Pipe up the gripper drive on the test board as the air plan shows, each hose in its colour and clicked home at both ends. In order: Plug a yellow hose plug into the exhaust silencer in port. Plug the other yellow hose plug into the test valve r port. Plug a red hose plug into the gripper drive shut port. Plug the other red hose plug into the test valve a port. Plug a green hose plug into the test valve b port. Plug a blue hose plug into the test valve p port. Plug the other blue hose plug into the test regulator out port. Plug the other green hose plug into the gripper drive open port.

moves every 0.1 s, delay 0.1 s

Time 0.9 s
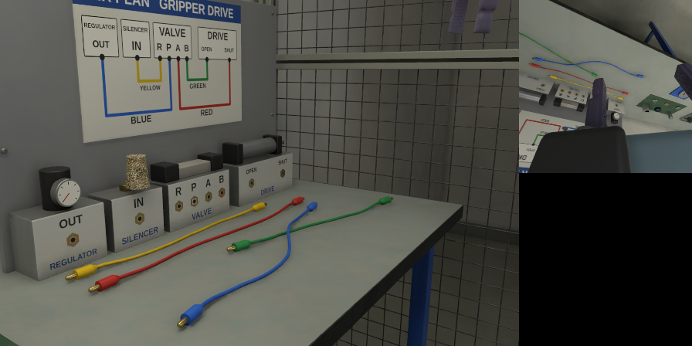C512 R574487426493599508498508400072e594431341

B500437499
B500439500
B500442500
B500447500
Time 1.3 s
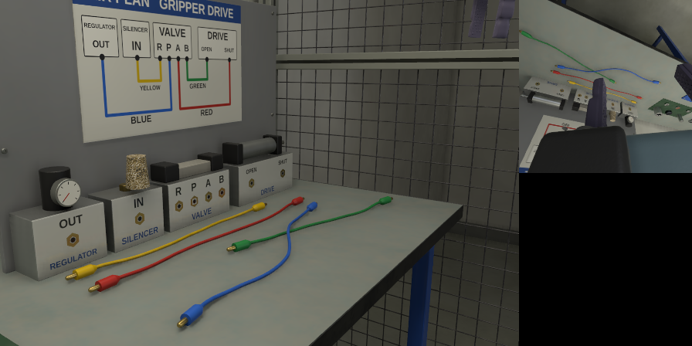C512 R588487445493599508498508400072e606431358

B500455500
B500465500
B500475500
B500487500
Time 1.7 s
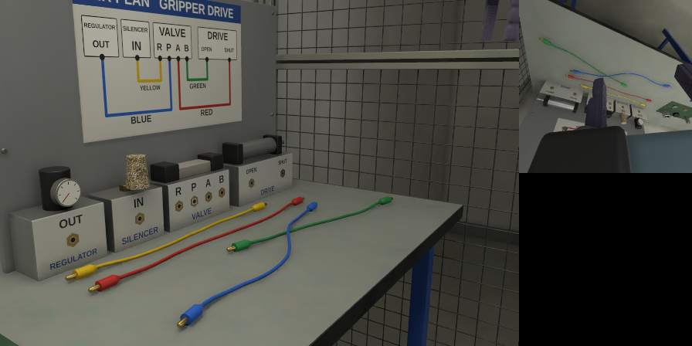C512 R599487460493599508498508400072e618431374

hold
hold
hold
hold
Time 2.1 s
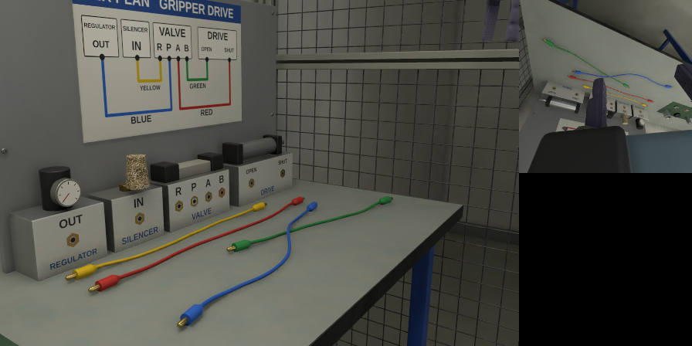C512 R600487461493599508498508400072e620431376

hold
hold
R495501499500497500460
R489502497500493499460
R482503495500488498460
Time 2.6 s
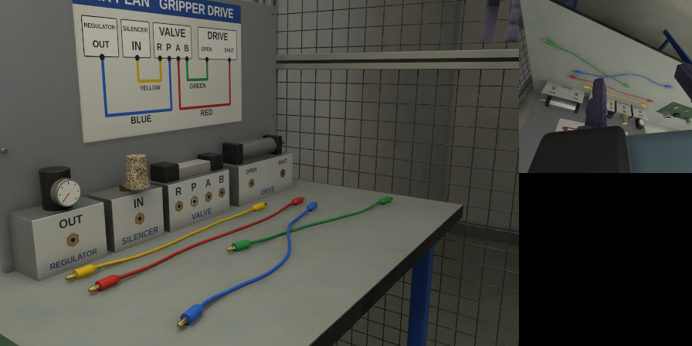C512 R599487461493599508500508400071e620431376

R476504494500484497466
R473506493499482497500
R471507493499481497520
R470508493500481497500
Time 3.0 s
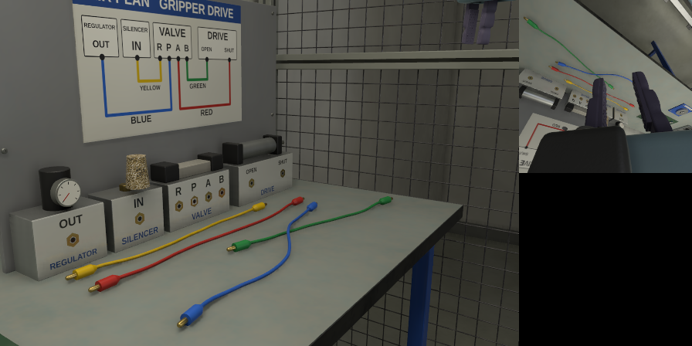C512 R589489459495600506522507403028e619431378

R469509493501481497500
R470510493501481497500
R470510492501481498500
R469510493501481498500
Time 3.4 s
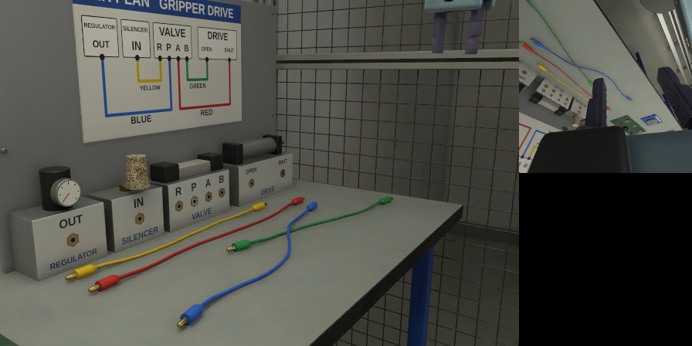C512 R576493455498600506550506413055e617431381

R468511493501481497500
R469511493502482497500
R469512493502481498500
R469513493502481498500
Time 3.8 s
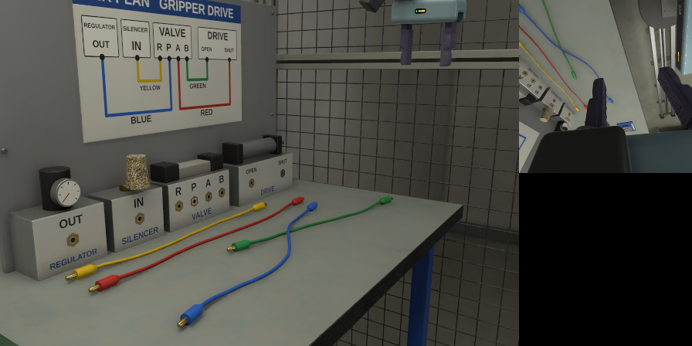C512 R562498452501600507572505431055e614431386

R469514494502481498500
R469513493502481498500
R469514493502481498500
R469515493502481498500
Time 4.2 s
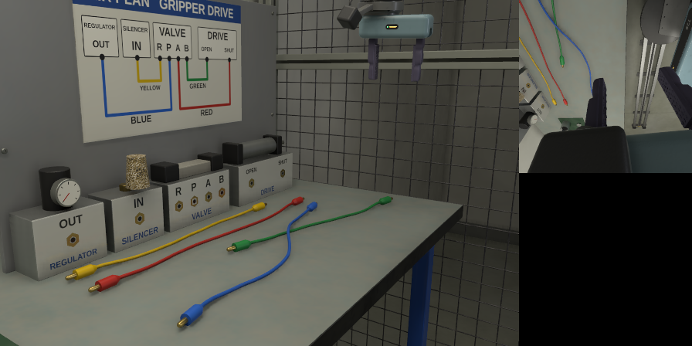C512 R548504449501599511589504455055e609432392

R468515493503481499500
R468515493503481499500
R468516493503481499500
R468516494503481499500
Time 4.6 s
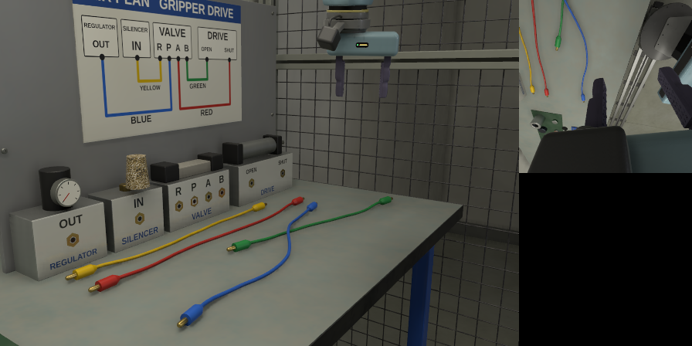C512 R534510446500599515598502482055e602434398

R469516494503481499500
R469516493503481500500
R469517493503481500500
R469517493503481500500
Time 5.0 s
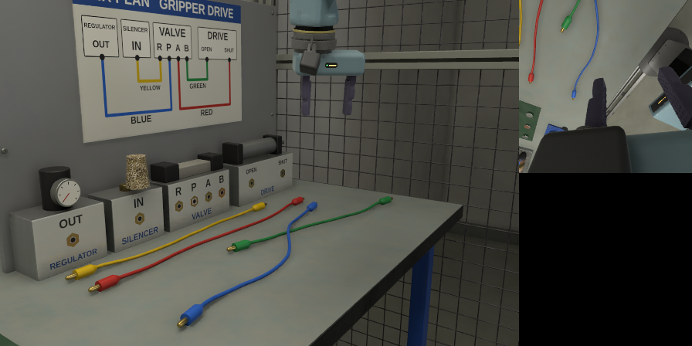C512 R520517443497598519599501512055e594438404

R469517494503481501500e482511515
R469517494503481501500
R470517494503481501500
R469517493503481501500
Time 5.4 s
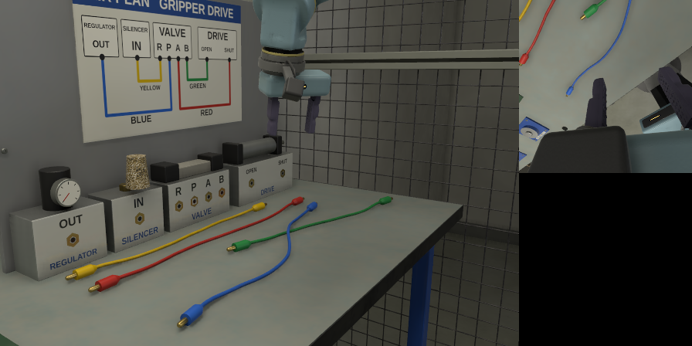C512 R507525440490597521592500539055e585443410

R470517493503481501500
R471518493503481501500
R471517494503481502500
R472517493503481502500
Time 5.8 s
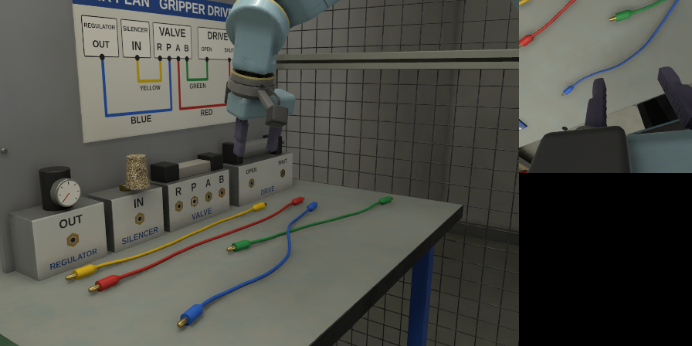C512 R494533437483596522577499564055e576448415

R472517493503481502500
R472517493502481503500
R473517494502481503500
R474516494502481503500
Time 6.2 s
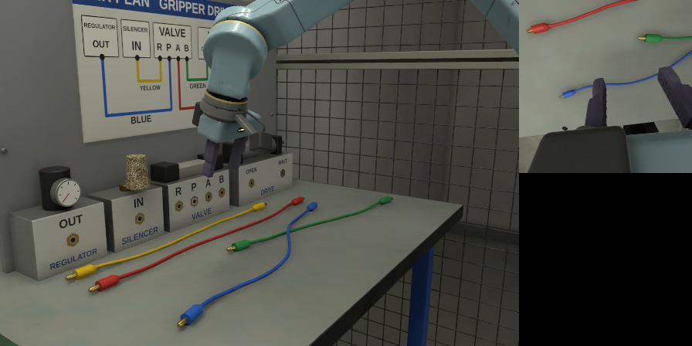C512 R481540433474595519555498584055e568455419

R474516493502481502500
R475516494501481502500e486521515
R475516494501481503500e487522517
R477516494501481504500
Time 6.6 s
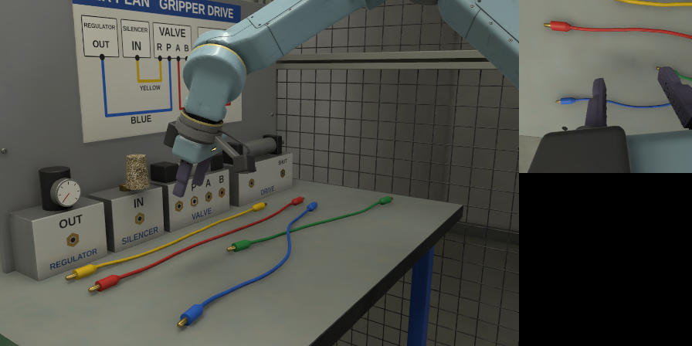C512 R470547430466593513529497596055e561463424

R477515493501481504500
R478514494501482503500
R479515494501481503500
R480514493500481503500
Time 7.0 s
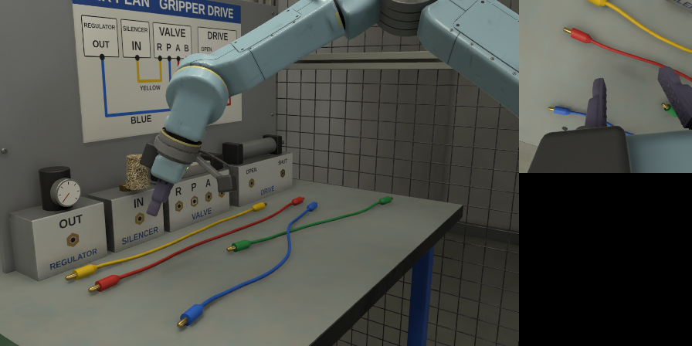C512 R460554428459591504501496600055e556473430

R481513493500481503500
R483512494500482504500
R485511495499483503500
R489508497499487502500
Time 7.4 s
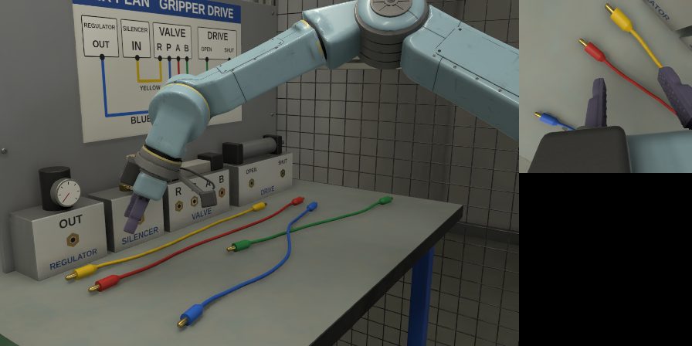C512 R452560425456589492473495596055e551485436

R492506498499491502500
R497502498
R499501499
hold
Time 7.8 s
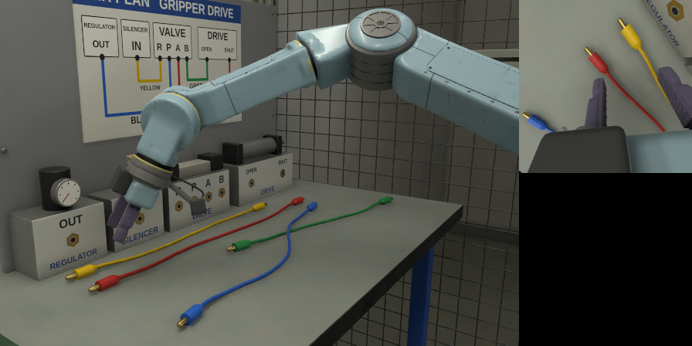C512 R448563424455588485459495591055e549492439

hold
R495505500500500500495
R489511499
R483519498498500499500
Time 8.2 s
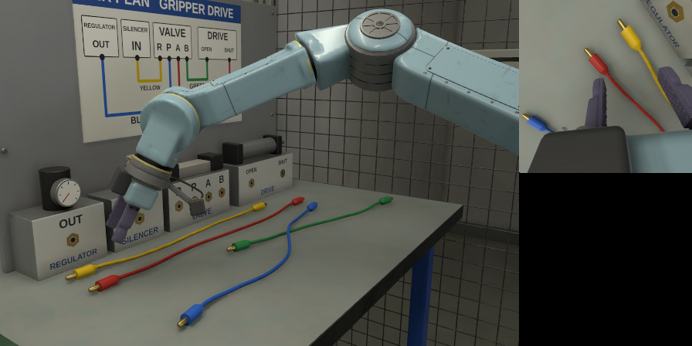C512 R448563424455588485459495591055e548492438

R479524498
R481525497498500499500
R485523496
R490517498
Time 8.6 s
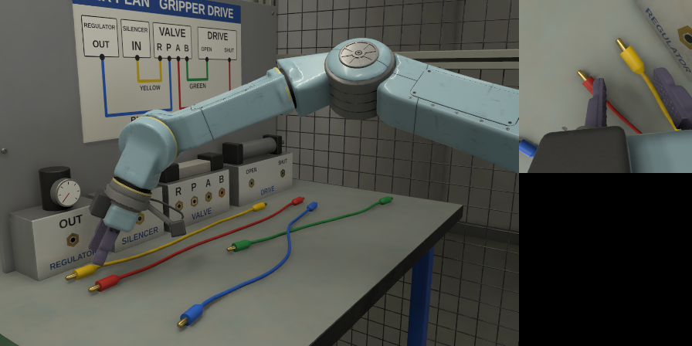C512 R440573422456588483459498591050e540504435

R493513498500500500460
R496507500500500500460
R498503502500500500460
R499500502500500500462
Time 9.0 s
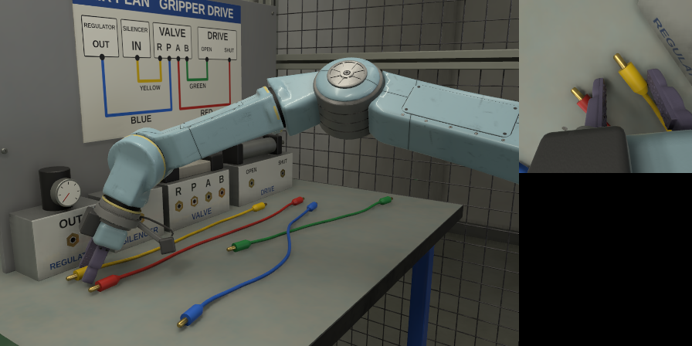C512 R436579422457588482459498591038e537510433

hold
hold
hold
R500499500500500501513
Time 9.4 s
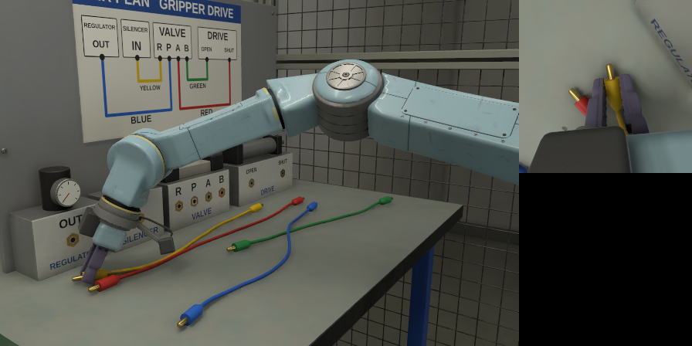C512 R436579422457588482459498591015e537510433

hold
hold
hold
R502497500
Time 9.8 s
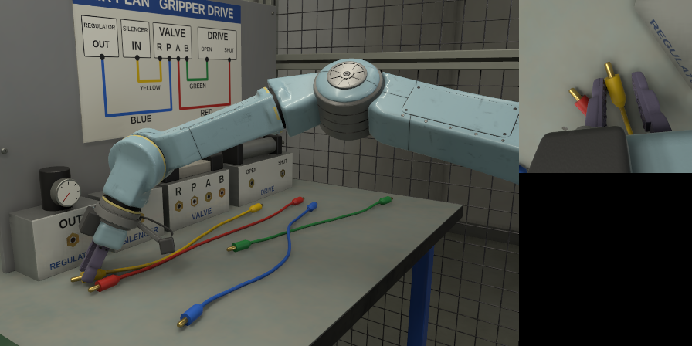C512 R436579422456588482459498591028e537510433

R506492499e505493505
R511484502501500500500e510485508
R517477507502500500500e516476511
R518478509502500501500
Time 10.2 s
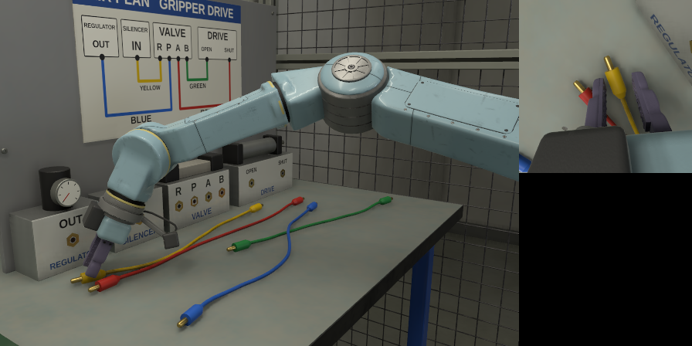C512 R439574423456588483459497591028e542503436

R516487509502500501500
R511495507
R505498503
hold
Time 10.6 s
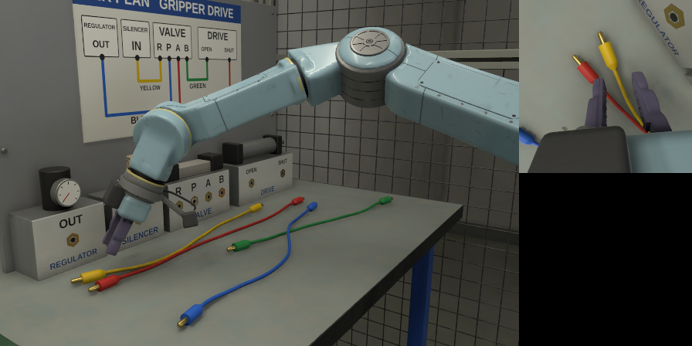C512 R445569426455588485459494591028e546498439

hold
hold
R499503500500497500494
R496505498500494500500
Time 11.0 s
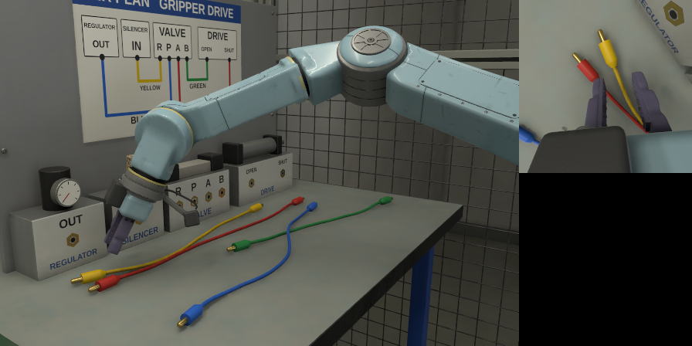C512 R445568426455588485459495591028e546498439

R494509497499490499500
R493511496499487499500
R492514496499489500500
R491516494500492500500
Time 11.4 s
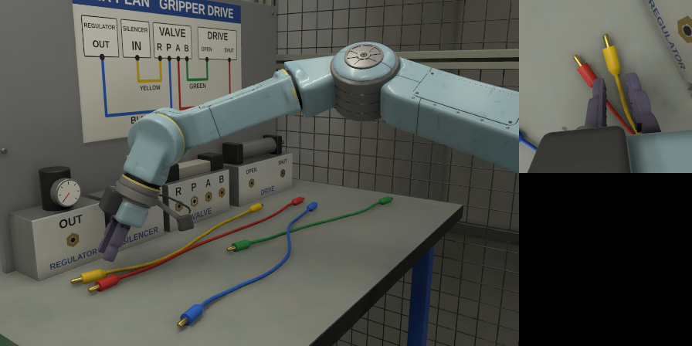C512 R443573425459588478445496583022e543507439

R492516494500496500500
R494513496500499500478
R496507499
R498502501
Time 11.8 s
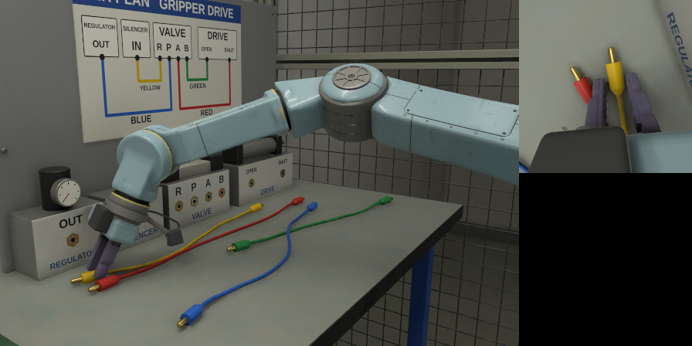C512 R440578423460588475441496580021e540512437

R499501502
hold
hold
hold
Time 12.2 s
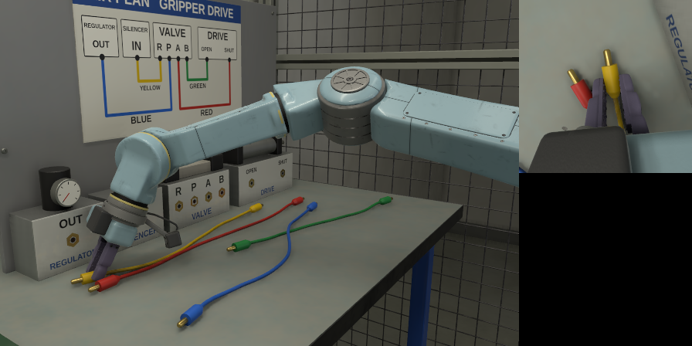C512 R439579423460588475441496580015e539513437

R500501500
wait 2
R500494500500501500500
R500486501501502500500
R502479504502508501500
R503478506503514502500
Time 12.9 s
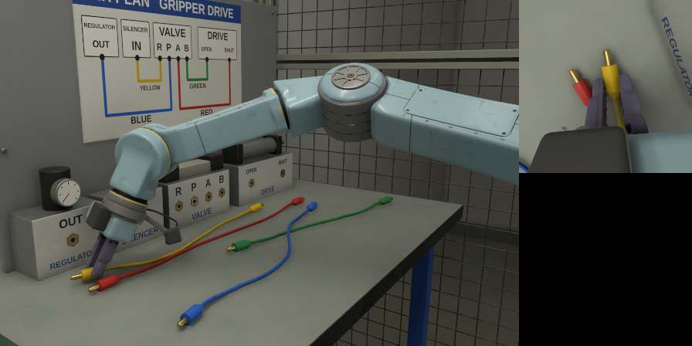C512 R439576424459588476442495581015e540510436

R505477509505517503500
R507478511506518502500
R508479512506518501500e509468491
R509482513505518501500e508471489
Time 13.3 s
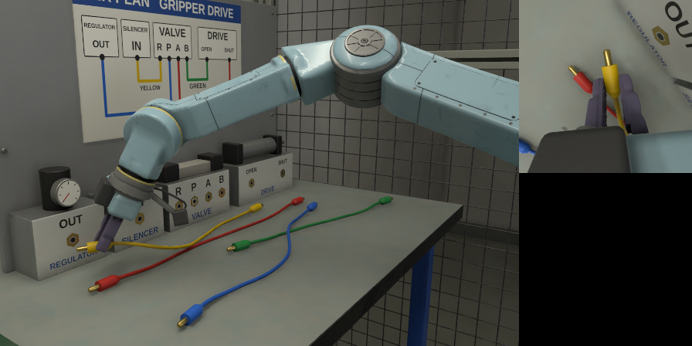C512 R441566427453588492463488592015e544496434

R510485515505518501500
R511485515505518501500
R511486515506518500500
R511489517506518500500
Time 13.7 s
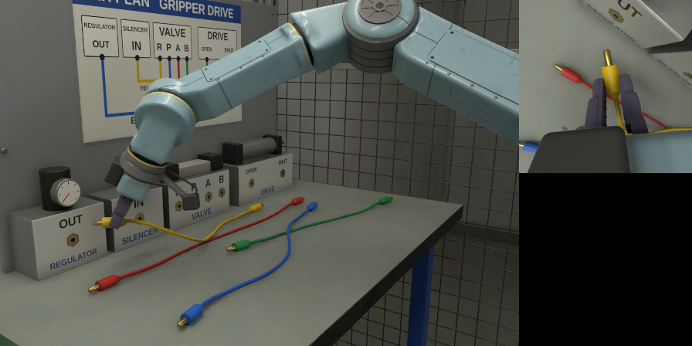C512 R446559433452587512489481597015e546484429

R511491516506518500500
R511492517505518499500
R510494516505518499500
R508496517506518499500
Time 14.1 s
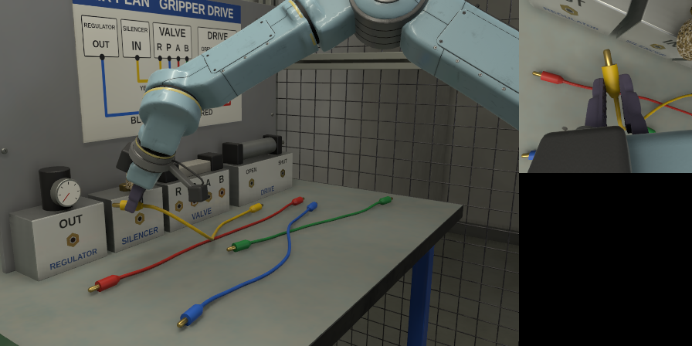C512 R450555440458585531515473595015e547476421

R507499516506518498500
R505500516505517498500
R503502515505517498500
R502503513505517497500
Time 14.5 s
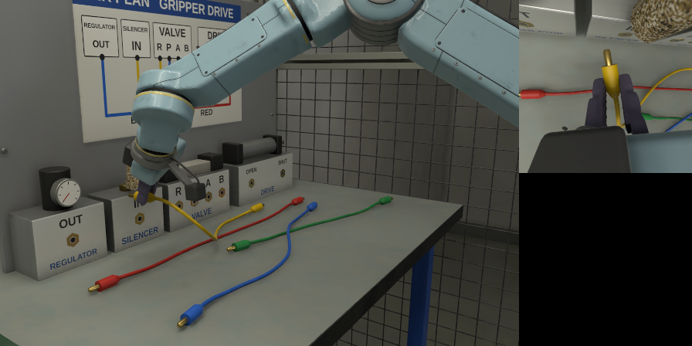C512 R453554447470583547538465586015e543477414

R500503509503513498500
R499503506502508499500
hold
hold
